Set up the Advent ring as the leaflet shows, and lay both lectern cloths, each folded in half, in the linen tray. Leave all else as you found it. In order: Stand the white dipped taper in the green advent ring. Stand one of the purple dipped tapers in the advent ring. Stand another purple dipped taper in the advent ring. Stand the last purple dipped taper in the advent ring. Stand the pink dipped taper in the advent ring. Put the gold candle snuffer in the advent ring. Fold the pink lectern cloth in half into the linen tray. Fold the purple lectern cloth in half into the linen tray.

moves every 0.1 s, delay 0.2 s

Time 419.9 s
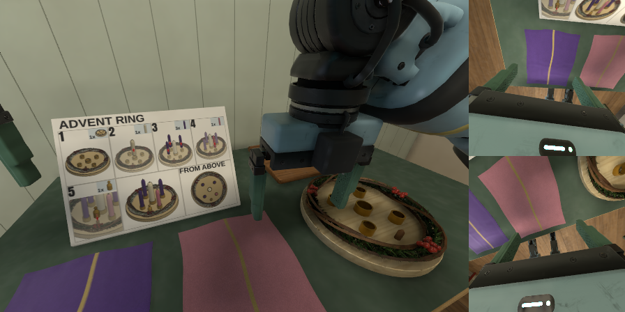C528 R522545294500600500599500516110e592525295 L423533290499600500599501516110e384493226 E490528

hold
E491500
E468502
E436504
E404505
E378506
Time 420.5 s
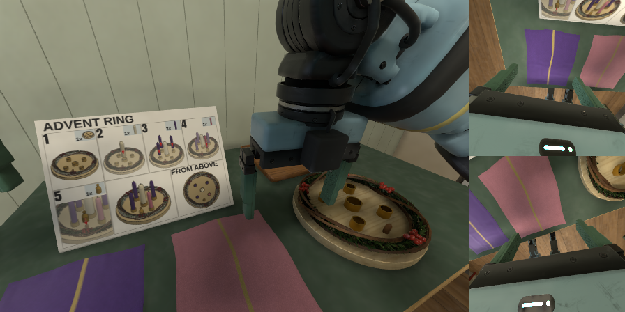C528 R517545296500600500597500523110e586525302 L419533284499600500597501524110e384493217 E486529

E364507
E364507
E377507
E403505
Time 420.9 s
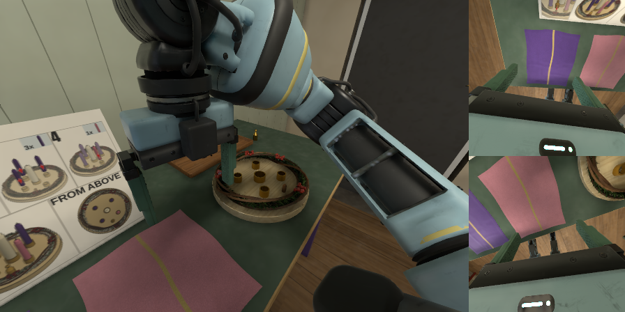C530 R480545295500600500573500569110e537525335 L401532236500600500572501569110e404492161 E456530

E437504
hold
hold
hold
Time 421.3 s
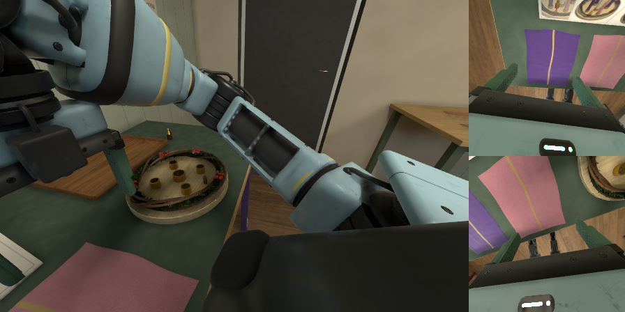C531 R454544281500600500539500592110e491524341 L405532196500600499539501592110e438492128 E433531

hold
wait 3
E507499
E523499
E546499
